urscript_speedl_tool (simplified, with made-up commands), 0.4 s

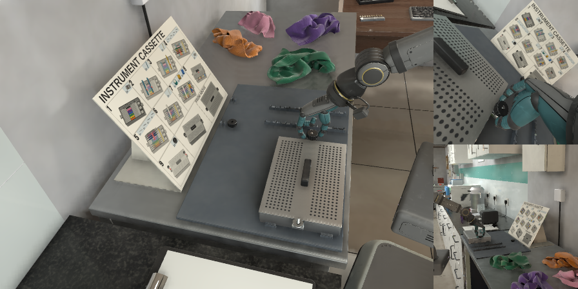R 177 581 657, 0 100 0, -95 0 30, 18, tips 5 18 105, 20 58 106, 6 38 59. Base. Camera 642, -7 67 74, 99 11 0

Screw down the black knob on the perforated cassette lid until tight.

speedl(in_tool([0.000, 0.000, 0.000, 0.00, 0.00, 0.00]), a=5)
rq_move(255)
set_thumb([0.014, 0.029, -0.002])
set_index([-0.007, -0.033, -0.007])
set_middle([0.000, 0.000, 0.000])
set_base([0.000, 0.000, 0.000])
